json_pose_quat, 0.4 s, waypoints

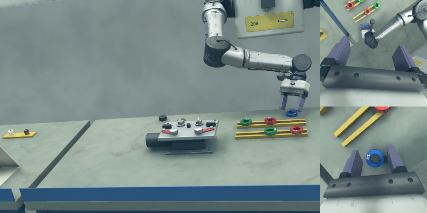R 475 58 36, 51 -27 -82, -47 -88 0, 56. L 474 154 477, 19 -47 -86, -65 -72 25, 94. Camera 2086 7 710, -90 -26 -35, -22 96 -16
{"right": {"position": [0.475, 0.058, 0.036], "rotation": [0.073, 0.925, -0.230, 0.292], "gripper": 0.056}, "left": {"position": [0.474, 0.154, 0.477], "rotation": [0.197, 0.911, -0.317, 0.175], "gripper": 0.094}}

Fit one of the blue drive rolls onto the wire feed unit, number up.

{"right": {"position": [0.477, 0.058, 0.020], "rotation": [0.073, 0.925, -0.231, 0.293], "gripper": 0.051}, "left": {"position": [0.475, 0.154, 0.477]}}
